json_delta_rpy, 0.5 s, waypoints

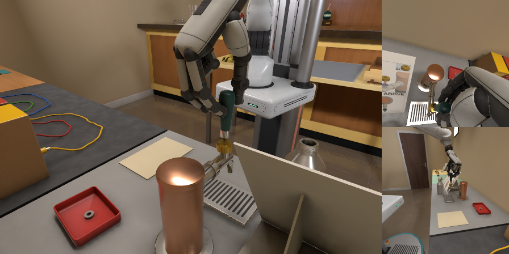R 584 348 260, -29 9 -95, 91 -27 -30, 21, tips 22 43 176, 34 85 177, 8 86 178, -15 60 80, -31 59 72. Base. Camera 888 642 415, -54 -71 -45, -79 61 -2

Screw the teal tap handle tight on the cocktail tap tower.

{"arm": {"position": {"x": -1.2, "y": -2.0, "z": 0.8}, "rotation": {"roll": -0.5, "pitch": 0.5, "yaw": -62.9}, "grip": 0.04, "thumb": {"thumb_x": 2.9, "thumb_y": 34.3, "thumb_z": -13.0}, "index": {"index_x": -3.0, "index_y": -16.2, "index_z": -5.8}, "middle": {"middle_x": -0.8, "middle_y": -18.5, "middle_z": -8.9}, "ring": {"ring_x": -0.3, "ring_y": 0.4, "ring_z": -0.1}, "little": {"little_x": 0.8, "little_y": -0.1, "little_z": 0.2}}, "base": {"forward": -0.1, "left": -0.1, "turn_left": 0.0}}
